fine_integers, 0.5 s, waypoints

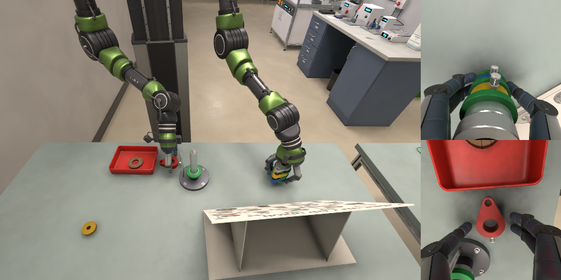R 405 -24 871, 0 0 -100, -98 21 0, 66, tips 0 -42 145, 12 41 147, -12 42 147. L 561 357 879, 3 -7 -100, 83 56 -1, 49, tips 0 33 145, 12 -33 146, -12 -34 146. Base. Camera 919 -17 1482, -68 19 -70, 24 97 4
40516,-2424,87120,19779,-24395,-82,6603,0,-4179,14528,1152,4080,14665,-1151,4188,14696,56107,35747,87875,14521,27176,-694,4939,0,3287,14506,1152,-3318,14637,-1151,-3406,14643,0,0,0

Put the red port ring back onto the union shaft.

40516,-2424,87120,19745,-24427,-76,4871,0,-3257,14531,1151,3177,14668,-1151,3271,14698,56113,35721,88010,14518,27170,-701,3516,0,1830,14250,1152,-2114,14396,-1151,-2062,14362,-5,-29,0
